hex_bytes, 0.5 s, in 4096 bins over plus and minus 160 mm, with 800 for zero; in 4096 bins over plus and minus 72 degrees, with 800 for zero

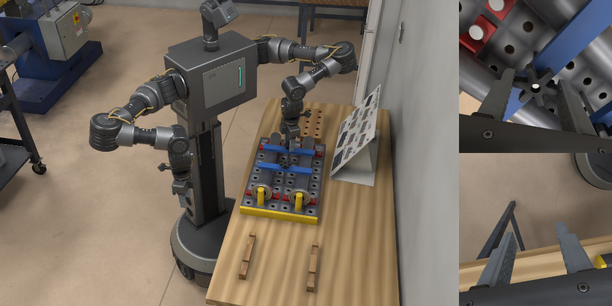R -207 1221 1204, 0 100 0, 23 0 97, 46. L 218 1238 1536, 0 100 0, 26 1 -97, 47. Base. Camera 2238, -2 64 77, 100 3 0

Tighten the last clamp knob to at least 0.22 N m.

80080080080080080095F8007FF8007F6802EA6A9D800800800
